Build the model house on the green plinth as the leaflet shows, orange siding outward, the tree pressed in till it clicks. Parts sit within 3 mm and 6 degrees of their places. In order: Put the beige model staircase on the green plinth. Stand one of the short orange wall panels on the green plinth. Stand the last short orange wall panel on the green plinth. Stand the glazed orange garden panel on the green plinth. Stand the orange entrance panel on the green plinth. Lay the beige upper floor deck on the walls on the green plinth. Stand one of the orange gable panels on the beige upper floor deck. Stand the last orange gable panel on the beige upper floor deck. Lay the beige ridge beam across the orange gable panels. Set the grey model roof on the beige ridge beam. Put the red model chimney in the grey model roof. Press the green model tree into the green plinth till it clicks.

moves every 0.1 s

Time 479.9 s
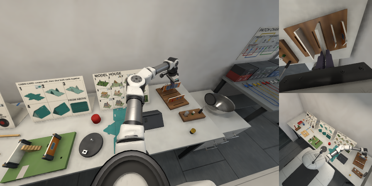C544 R570631407526596508471500596005e493572336

R470472484500516500500
R465472482500519500500
R461477479499520500500
R458482477499521500500
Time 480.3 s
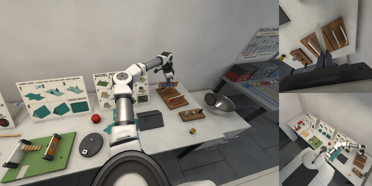C544 R557620400527596502495499600005e478567334

R455487477499520500500
R453493476499520501500
R452497475499521501500e459504485
R451499475500521500500
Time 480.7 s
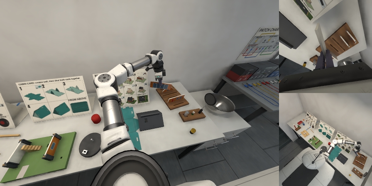C544 R541617392526596495519500598005e461566329

R451500475500520500500
R450501475499520500500
R450501475499521500500
R450500475499521500500
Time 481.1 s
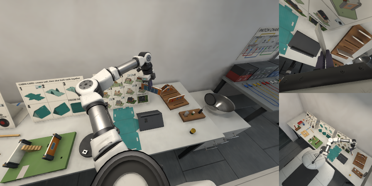C544 R518617380524596487550499587005e445568320

R450500475499520501500
R450500475499520501500
R450500475500520500500
R450500475500520500500e472506473
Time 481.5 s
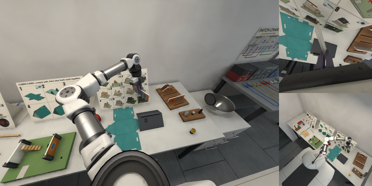C544 R498617370519596481572500570005e432569310

R450500475499520500500e475502473
R450500476499521501500e478490472
R450500476500520501500e478484468
R450500476500520500500e481479468
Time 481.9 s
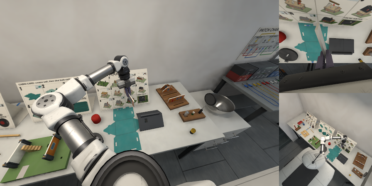C544 R478617360512596476589500547005e422567298

R450500476499520500500e482481466
R450500476499520500500e486477467
R450500476500520500500e487483468
R450500477500520500500
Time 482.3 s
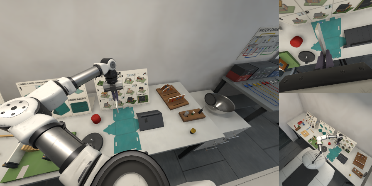C544 R458617350506596473598500520005e416559284

R450500477500520500500
R450500477500520501500e491486466
R450499476500520501500e494483467
R450499476500520501500e494489467
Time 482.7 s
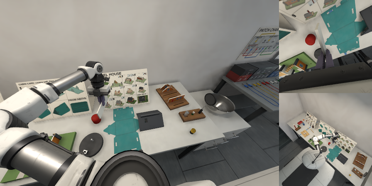C544 R437617341497596473600500492005e412555270

R450500477500520500500
R450500478500521500500
R450500477499521500500
R450500477499520500500
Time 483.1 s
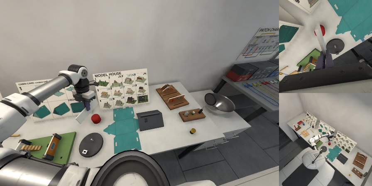C544 R417617331490596475593500464005e409554257

R450500477500520501500
R450499478500520501500
R450499478500520500500
R450500478500520500500
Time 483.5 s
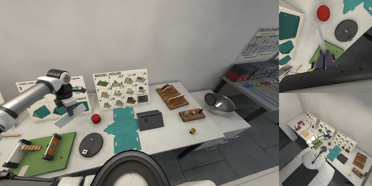C544 R397616322484596478580500440005e408555245

R451500477500520500500
R451500478500521501500
R451500478500520501500
R450500478500520500500
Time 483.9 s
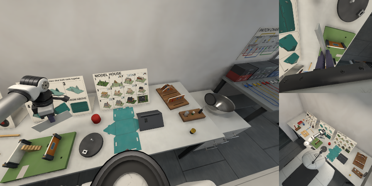C544 R377616313478596484560500420005e409556234

R450500478500520500500
R452503478500521500500
R454507479500520501500
R461517483500518501500
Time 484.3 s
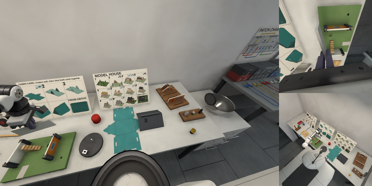C544 R357618304475596491535500406005e409559227

R470526487500516501500
R484529493500510501500
R494525497
R500515500
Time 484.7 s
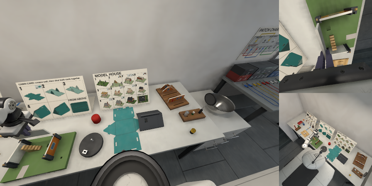C544 R349628300473596494521500402005e409566225

hold
hold
hold
R499505500
R499510500
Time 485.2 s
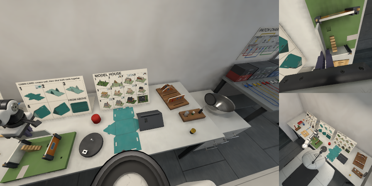C544 R349630300473596495521500402005e409567225

R499511500
R500508500
R501507500
R501506500
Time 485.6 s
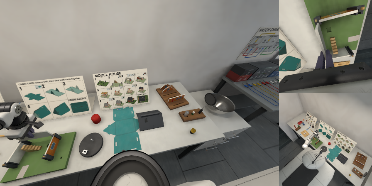C544 R349634300473596494521500402005e408568225

R500504500
hold
hold
hold
R500512500
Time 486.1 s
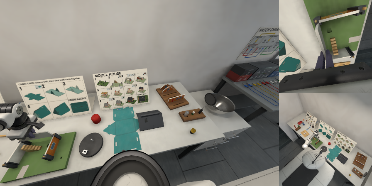C544 R349635300473596494521500402005e408569225

R500523500
R500530500e498517502
R500526500e499518500
R500520500e499513501
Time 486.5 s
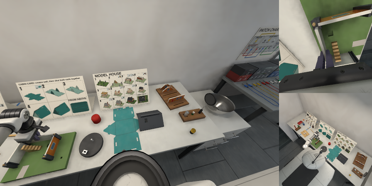C544 R349645300473596494521500402005e408575225

R500512500
R500505500
R501502500
hold
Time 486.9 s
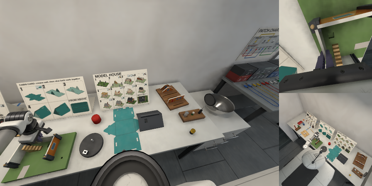C544 R349649300473596494521500402005e407578225

hold
hold
R500501500500500500515
R500501500500500500512
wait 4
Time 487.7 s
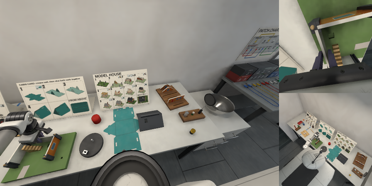C544 R349650300473596494521500402017e408578225

hold
hold
R500488500
R501475501500500500505
R507463503
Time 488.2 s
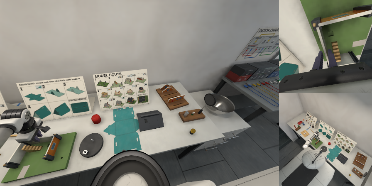C544 R349643300473596495521500402018e408575225

R516459506500500499509
R529460510500499498500
R540466514500499498500
R548479518500499498500
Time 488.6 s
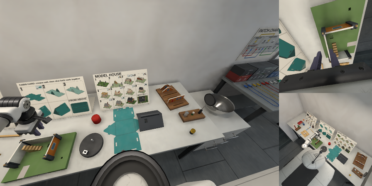C544 R362628305474597495522500402026e409566224

R552490520500499498500
R555499521500499497500
R556500521e498501511
R556500520500499498500e498500512
